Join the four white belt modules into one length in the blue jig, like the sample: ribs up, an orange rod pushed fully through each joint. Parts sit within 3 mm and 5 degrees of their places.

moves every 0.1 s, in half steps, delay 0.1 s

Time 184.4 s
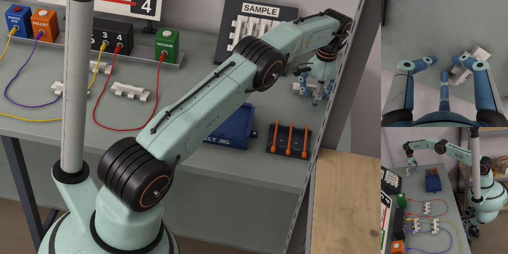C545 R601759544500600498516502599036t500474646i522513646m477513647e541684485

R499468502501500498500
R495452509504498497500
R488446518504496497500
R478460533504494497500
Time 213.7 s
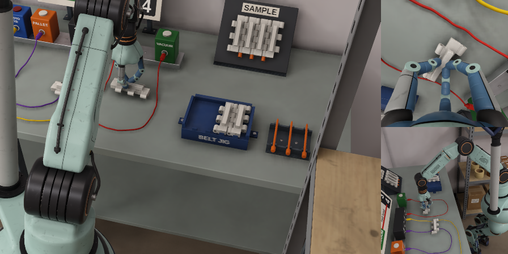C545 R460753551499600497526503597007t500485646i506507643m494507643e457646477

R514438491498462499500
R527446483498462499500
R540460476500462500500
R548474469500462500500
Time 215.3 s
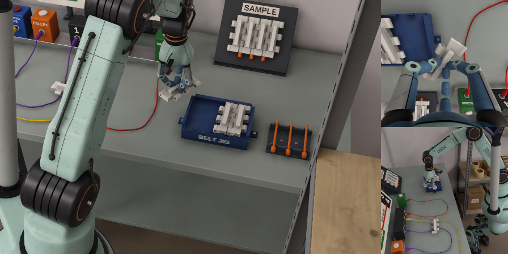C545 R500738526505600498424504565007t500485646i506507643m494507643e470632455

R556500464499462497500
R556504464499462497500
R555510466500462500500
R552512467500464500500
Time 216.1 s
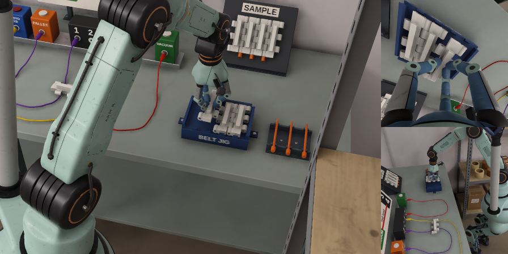C545 R520742513506600501402505521007t500485646i506507643m494507643e477633451

hold
R498500499
R498502499m510490492
R500512500498502499500
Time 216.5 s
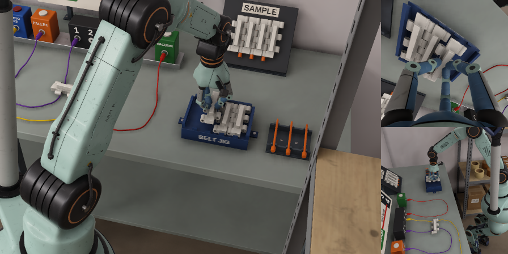C545 R521742512506600501402506520007t500485646i506507643m494507643e477632451

R501522498497504501500
R500526500497504501500
R500522500
R498520499
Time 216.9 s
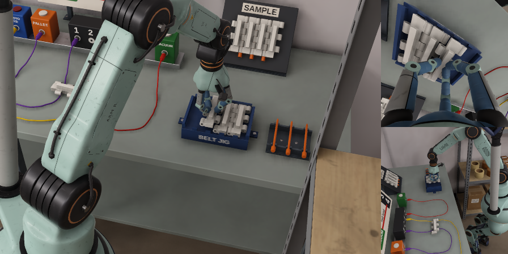C545 R521746512506600499403506522007t500485646i506507643m494507643e478634453

R499518497
hold
R501506498
hold
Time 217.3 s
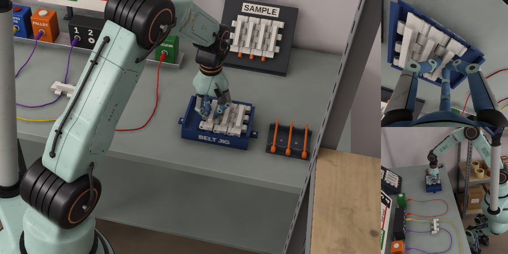C545 R521749512507600499403506522007t500485646i506507642m494507643e479635454

hold
R499502497505500498500
R500504496510500499500
hold
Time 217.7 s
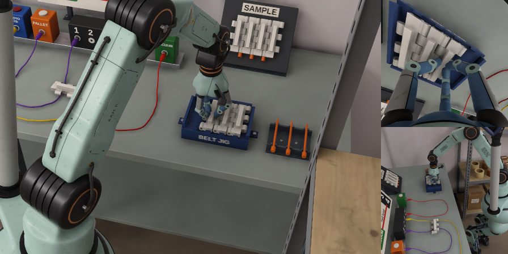C545 R521750512507600503403506522007t500485646i506507642m494507643e479634453

hold
R501504498500500500500
hold
Rt500512494i492492494m509492494
R501502498t500504498i497497498m503497498
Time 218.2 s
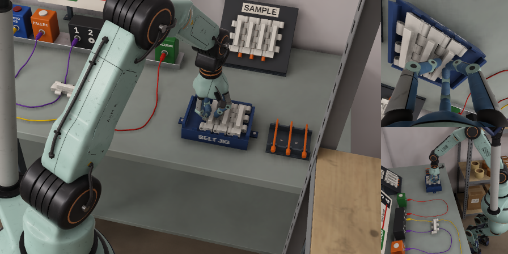C545 R521749512507600504403506522007t500485646i506508642m493508643e479634452

R499500497t500499500i501500500m499500500
R499498497t500497500i503501500m497501500
R501492498t500495500i505502500m496502500
R500476500t500491500i513505502m488505502
R495462502500498500500i513504504m488504503
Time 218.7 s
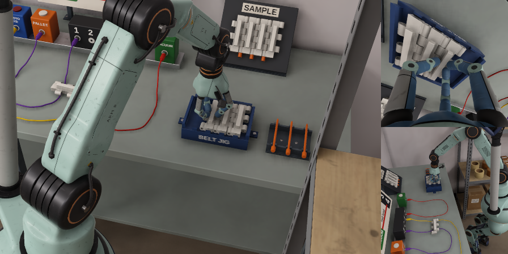C545 R521747512507600504403506523019t500478646i511510643m488510644e478633451

R472456510499486502500
R447456519499472502500t500499501i505501502m495501502
R426470524499466502500i503500501
R416486525499464502500
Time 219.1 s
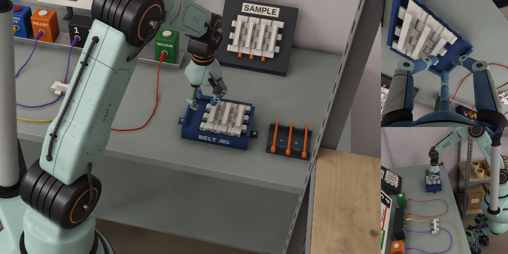C545 R511739515506600504400506506034t500474647i521513646m479513646e472629448

R412496528497464501500m499500500
R412500528497464501500
R411502527499464502500
R411500527499464502500
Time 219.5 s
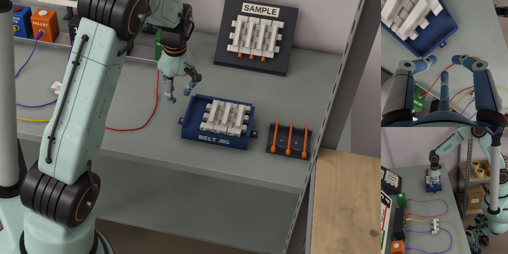C545 R492738521505600504402505478035t500474647i522513647m478513647e466628450

R412500528499466502500
R411500527499464502500
R411500527499464502500
R412500528499464502500
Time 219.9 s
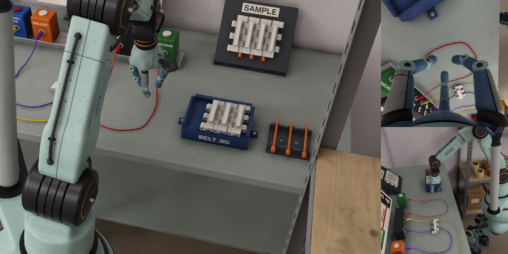C545 R472738527503600504412505453035t500474647i522513647m478513647e461628452

R415502527499466502500
R412500528499464502500
R411500527499464502500
R413502526499466502500
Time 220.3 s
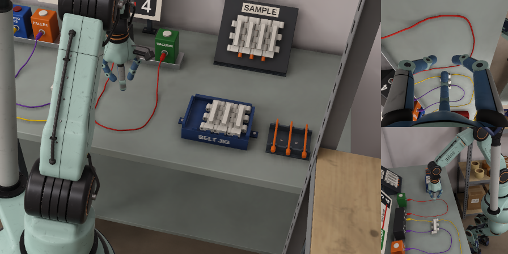C545 R453738533502600504427504431035t500474647i522513647m478513647e455629457

R412504528499466502500
R413508526497464501500
R415514527498464499500
R415520527500464500500
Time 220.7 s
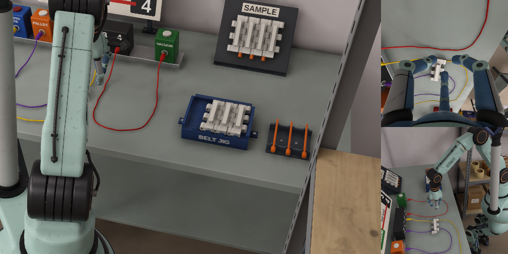C545 R434740538502600502448503415035t500474647i522513647m478513647e447633464

R421532524500466500500
R432538520500470500500
R449534515499476502500
R465524511501484503500
